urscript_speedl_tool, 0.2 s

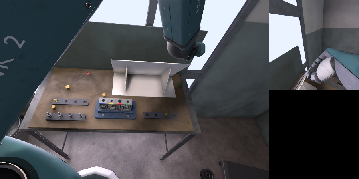R 251 381 497, -6 74 67, 100 0 8, 13, tips 15 27 124, 15 66 125, 7 43 74. Base. Camera 1638, 7 80 59, 100 -9 0

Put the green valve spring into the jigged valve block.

speedl(in_tool([0.093, 0.223, -0.041, -0.07, 0.01, 0.11]), a=5)
rq_move(221)
set_thumb([0.000, 0.000, 0.000])
set_index([0.000, 0.000, 0.000])
set_middle([0.000, 0.000, 0.000])
set_base([0.000, 0.000, 0.00])
